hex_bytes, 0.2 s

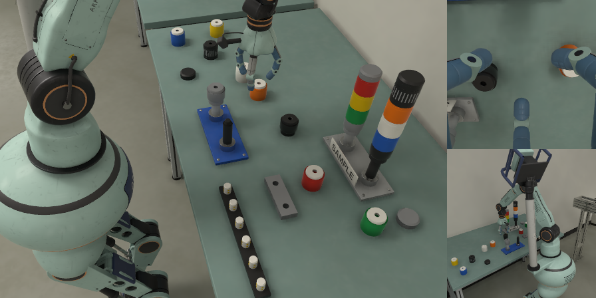R 90 653 880, 0 100 0, 28 0 96, 64, tips 0 -40 147, 35 20 147, -34 20 147. Base. Camera 804, 1 73 69, 100 -1 0

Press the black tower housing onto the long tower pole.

5D67DB8C48008008008D0800800800800800800800800800800800800
